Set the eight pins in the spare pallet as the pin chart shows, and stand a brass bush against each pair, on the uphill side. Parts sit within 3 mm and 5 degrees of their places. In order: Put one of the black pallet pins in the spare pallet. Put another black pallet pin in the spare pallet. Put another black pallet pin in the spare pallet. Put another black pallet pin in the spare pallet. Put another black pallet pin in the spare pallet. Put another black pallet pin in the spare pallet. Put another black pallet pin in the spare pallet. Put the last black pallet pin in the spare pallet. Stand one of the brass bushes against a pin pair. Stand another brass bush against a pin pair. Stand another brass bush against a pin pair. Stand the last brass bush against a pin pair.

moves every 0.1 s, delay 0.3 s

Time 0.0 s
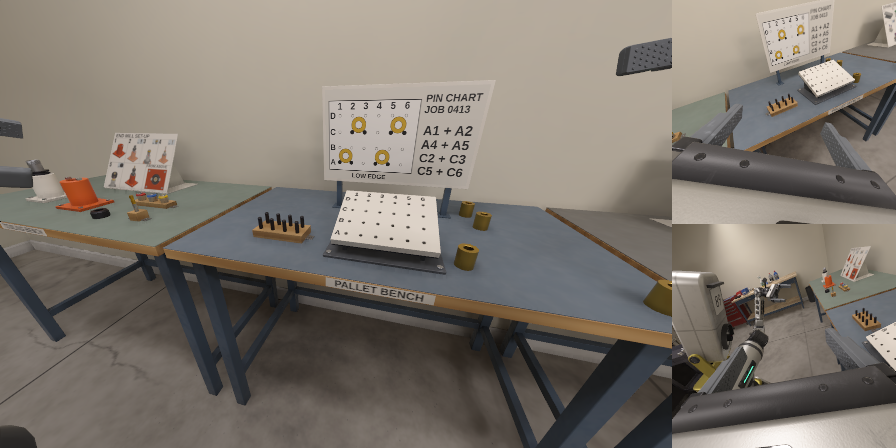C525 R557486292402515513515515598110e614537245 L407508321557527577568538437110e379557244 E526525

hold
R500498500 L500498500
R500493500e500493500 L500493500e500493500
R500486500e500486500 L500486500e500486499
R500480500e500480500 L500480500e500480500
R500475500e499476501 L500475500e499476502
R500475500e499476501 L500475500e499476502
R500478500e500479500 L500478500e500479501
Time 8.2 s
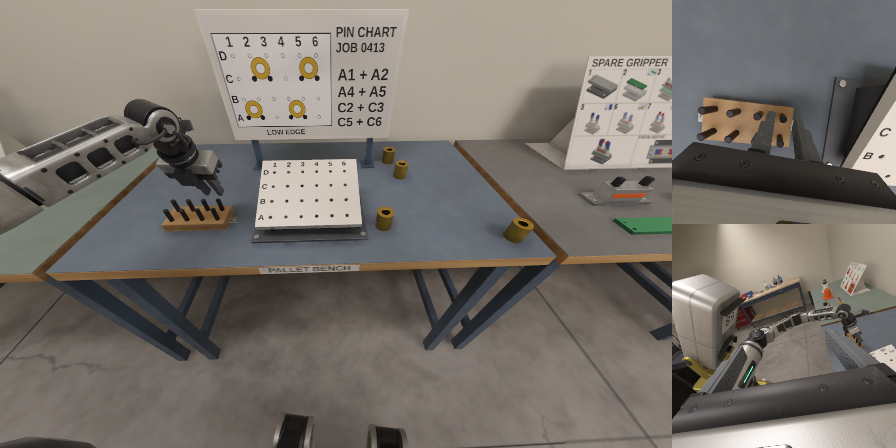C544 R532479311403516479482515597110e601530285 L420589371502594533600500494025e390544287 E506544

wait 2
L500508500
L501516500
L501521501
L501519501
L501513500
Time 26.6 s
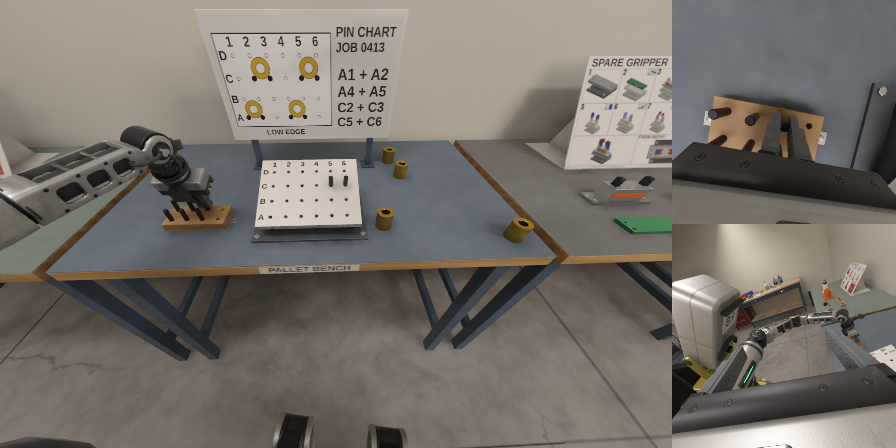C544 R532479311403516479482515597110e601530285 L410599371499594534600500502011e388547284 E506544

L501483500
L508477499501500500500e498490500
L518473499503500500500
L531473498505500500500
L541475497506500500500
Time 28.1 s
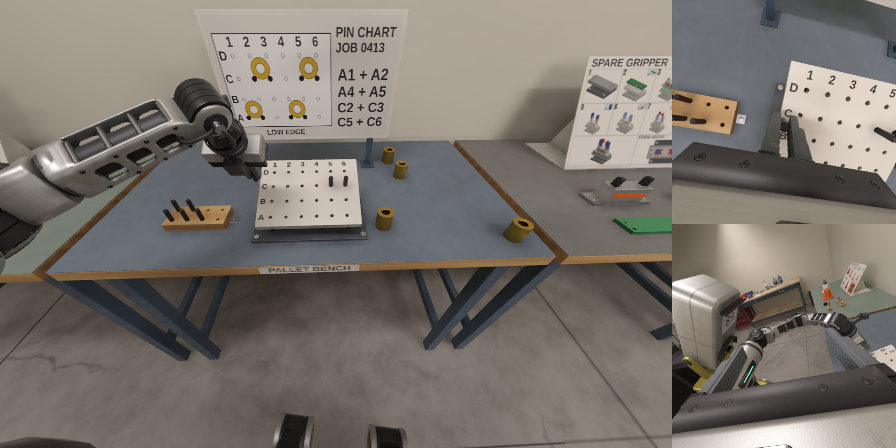C544 R532479311403516479482515597110e601530285 L453573369499584554600501501011e399543295 E506544

L529511506506500500500
L514514506
L504510504501500500500
hold
hold
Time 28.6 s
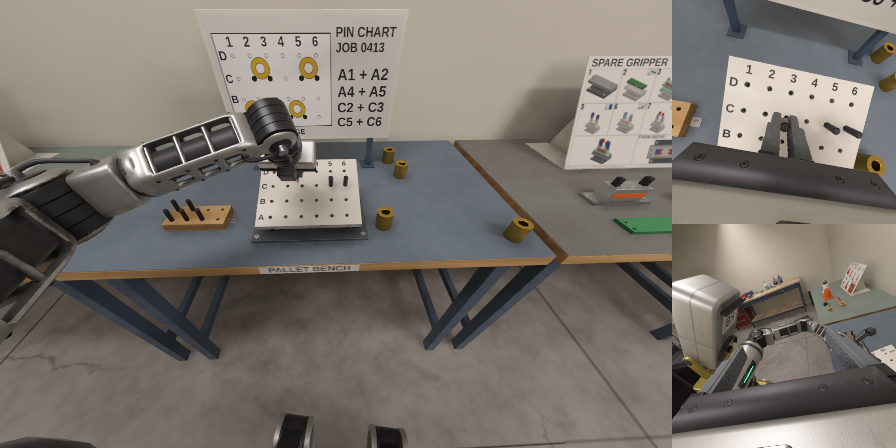C544 R532479311403515479482515597110e601530285 L476574371498575566600501501011e413546304 E506544

hold
hold
L500501501
L500503502
L500505502
L500506502
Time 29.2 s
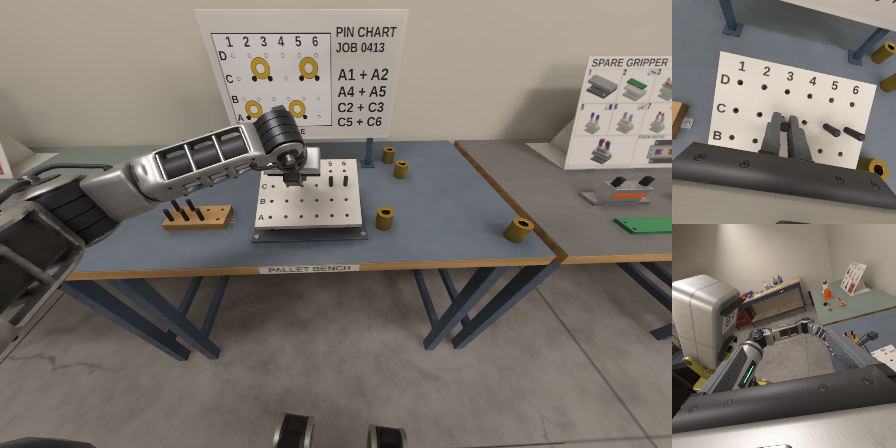C544 R532479311403516479482515597110e601530285 L477576372498574567600501501011e414547304 E506544

L500506502
L500505502
L500505502
L500505502
L500506502
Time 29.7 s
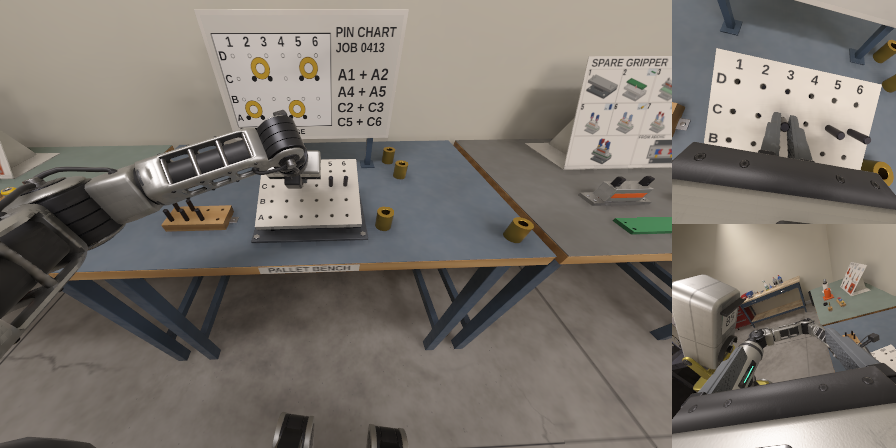C544 R532479311403515479482515597110e601530285 L477579373498574567600501501011e414548304 E506544

L500504502
L500502501
hold
hold
L499501500500500500514
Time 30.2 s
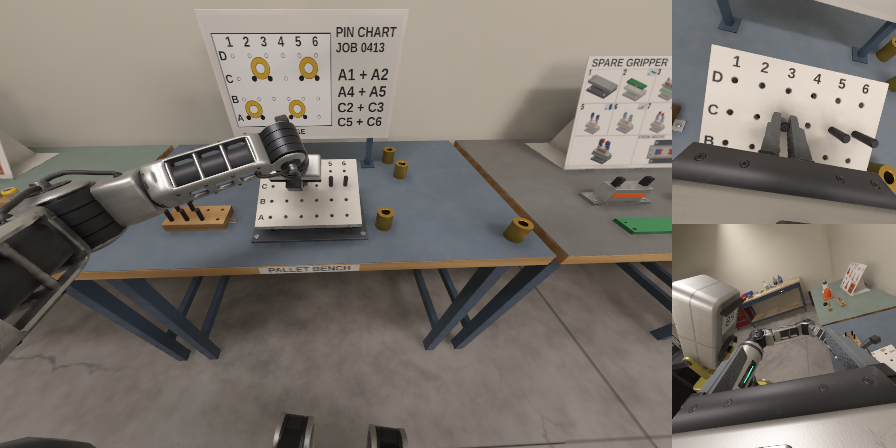C544 R532479311403516479482515597110e601530285 L477581374498574567600501501011e415549304 E506544

hold
hold
hold
L500495498
L499486495
L492477490
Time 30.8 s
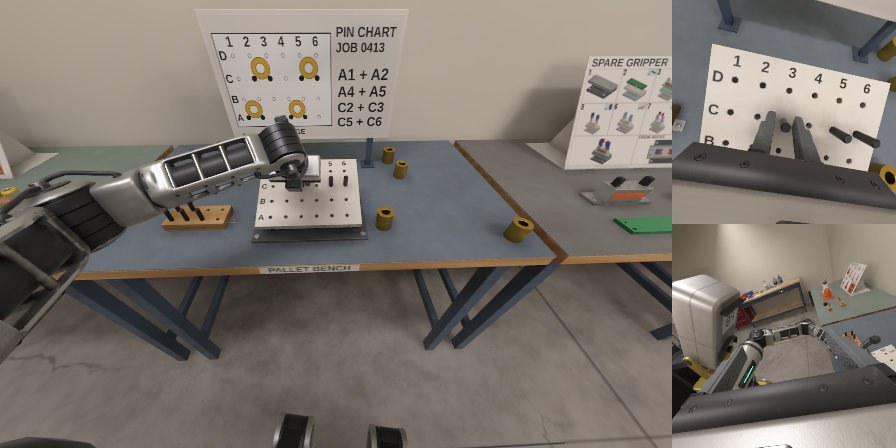C544 R532479311403516479482515597110e601530285 L477582374498574567600501501025e415549304 E506544

L479471484
L464477484
L453493488499500500500
L446506492496500500500
L444511494494499499500
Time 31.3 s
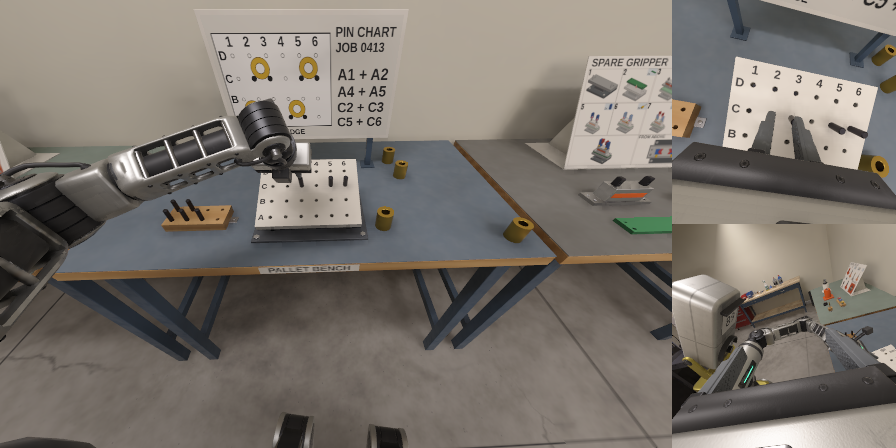C544 R532479311403515479481515597110e601530285 L471571369498574567600501501025e410546302 E506544

L444512494492499499500
L445513494489499500500e474489474
L445513495487498500500e479490477
L444514495486498499500
L446517495485498499500
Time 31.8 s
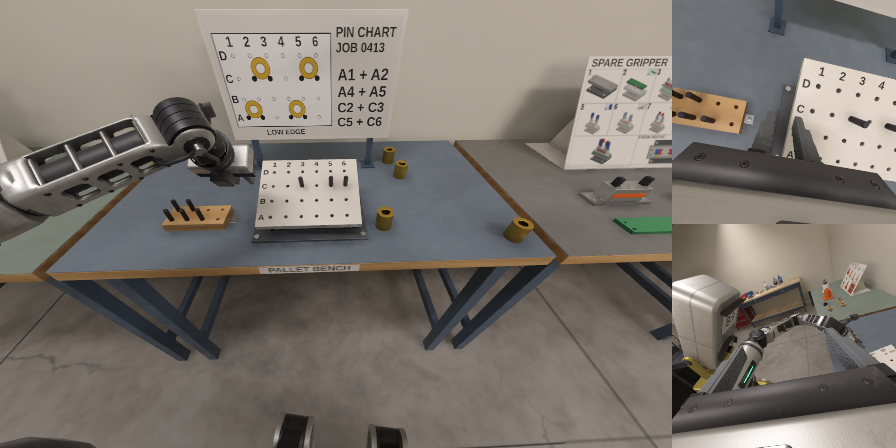C544 R532479311403515479482515597110e601530285 L442575365498580559600501502025e391544287 E506544

L450520495486498499500
L461523496488499499500
L475523497493499500500
L488517499497500500500
L496508499
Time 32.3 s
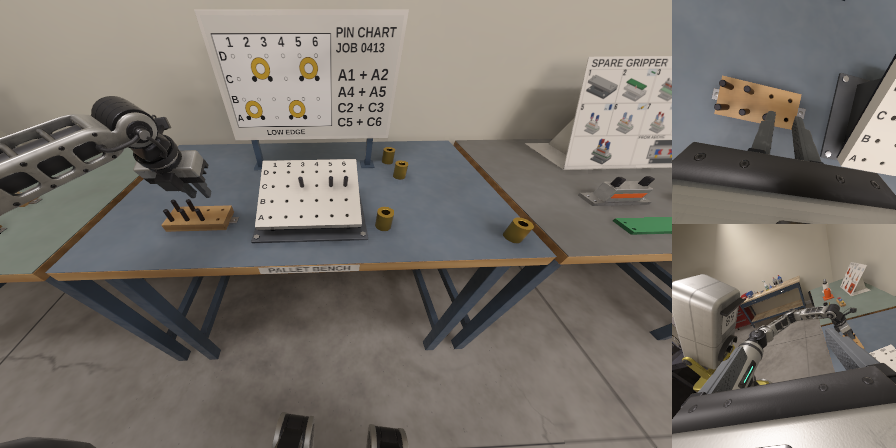C544 R532479311403515479482515597110e601530285 L415584362498593537600500505025e383540278 E506544

hold
hold
hold
hold
L500508500
L500516500
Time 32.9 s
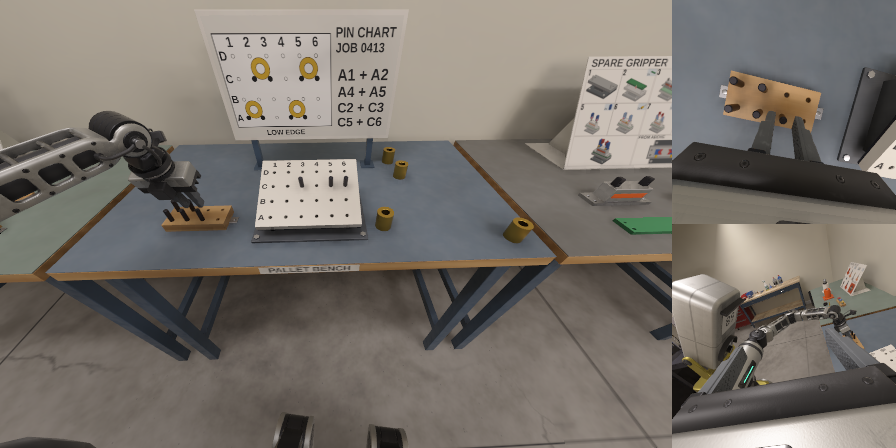C544 R532479311403516479482515597110e601530285 L410590361499594533600500505025e382542277 E506544

L500521500
L500520500500499501500
L501514500
L501507500500500500500
hold
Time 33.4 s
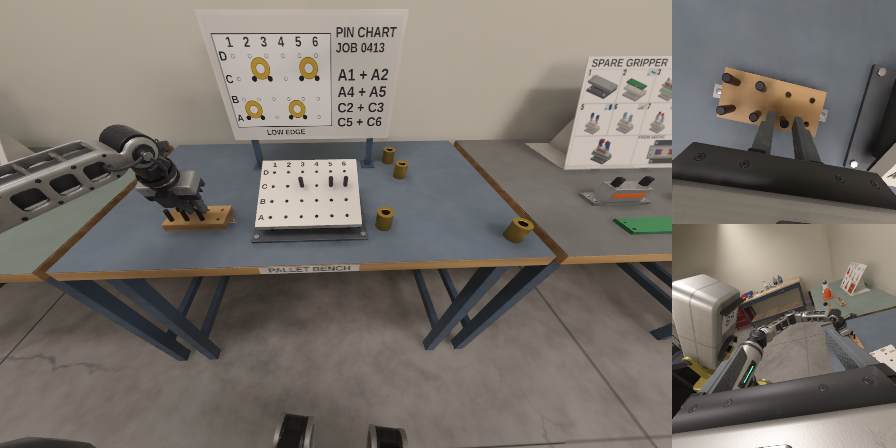C544 R532479311403516479482515597110e601530285 L410596361498594533600500505025e382543277 E506544

hold
L500500500500500500475
hold
hold
hold
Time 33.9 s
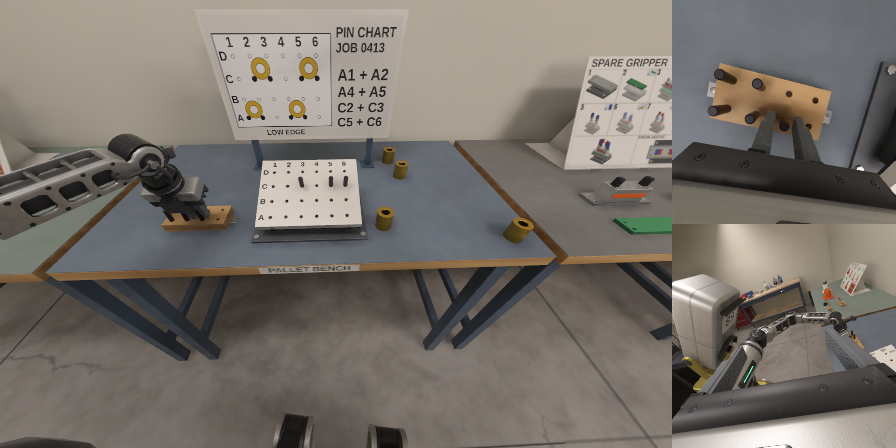C544 R532479311403516479482515597110e601530285 L410599361498594533600500506020e383544277 E506544

L500499500
L500496500
L500491500
L500487500
L501483500
L508477501501500500500
L517471502503500500500
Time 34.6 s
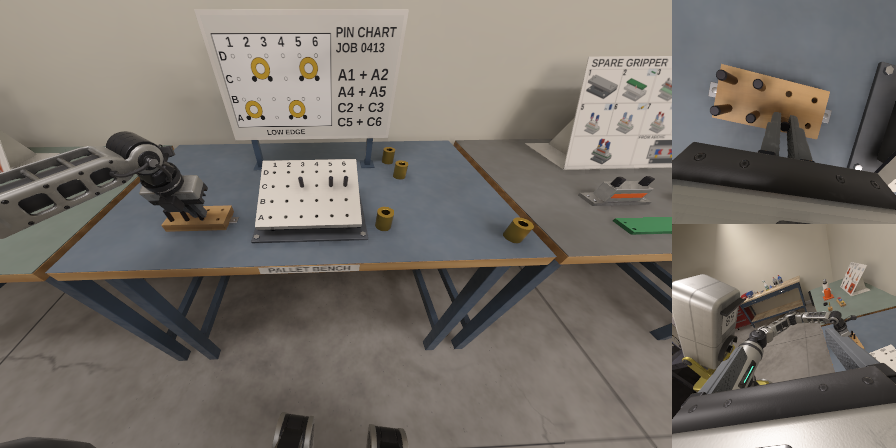C544 R532479311403516479482515597110e601530285 L410598361498595533600500505011e383544277 E506544

L531470503506500500500
L541473504509500501500
L547477505510500501500
L549479506510500500500e513497518
L550482506510500500500e517499521
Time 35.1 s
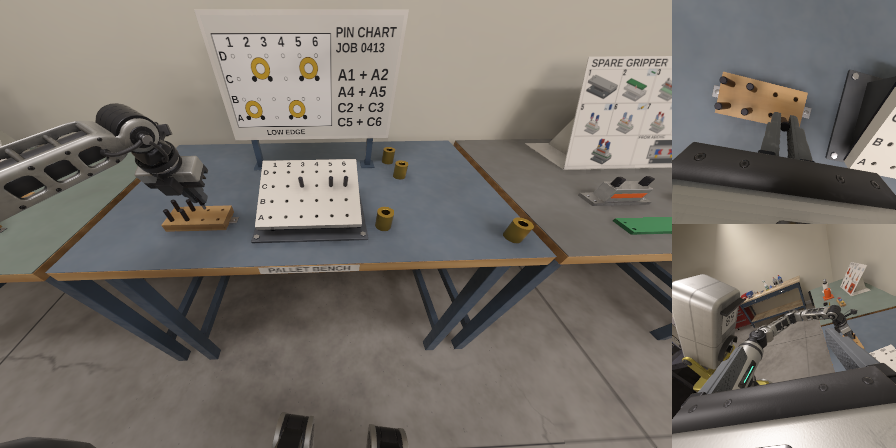C544 R532479311403516479482515597110e601530285 L417585362498593537600500506011e383541279 E506544

L550484507510500500500e521502523
L551487507509500500500e524504524
L551491508509500500500e528504525
L550497510509501500500
L544503511508500500500
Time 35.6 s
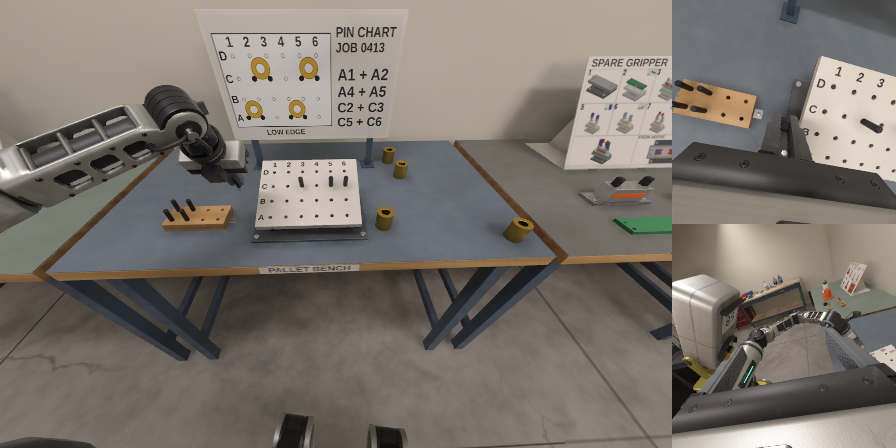C544 R532479311403516479481515597110e601530285 L443574365497584554600500506011e392541289 E506544

L530510510505500500500
L515514508503500500500
L505510505
hold
hold
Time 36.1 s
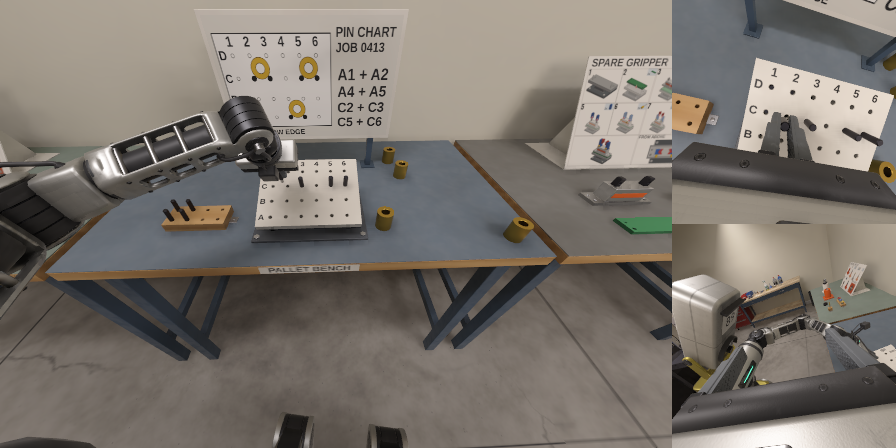C544 R532479311403516479482515597110e601530285 L467574370496576565600500506011e406545300 E506544

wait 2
L500501500
L500503501
L500505502
L499505502
L499505502
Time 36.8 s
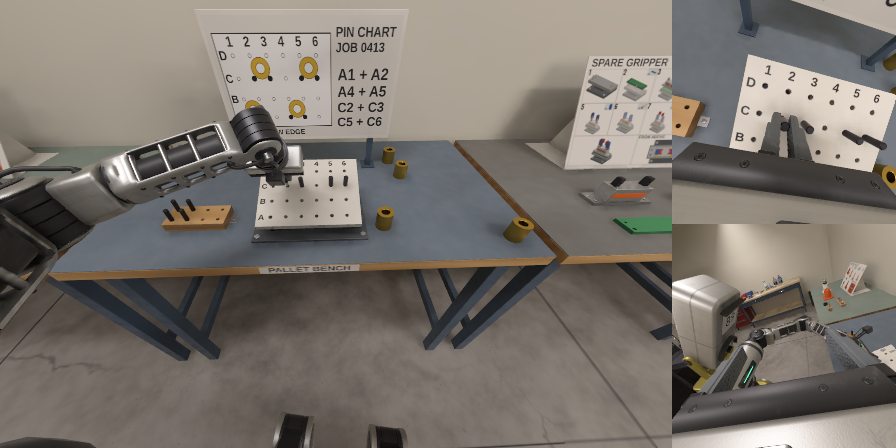C544 R532479311403516479482515597110e601530285 L468576371497575566600499506011e407546301 E506544

L499505502
L500506502
L500506502
L500506502
hold
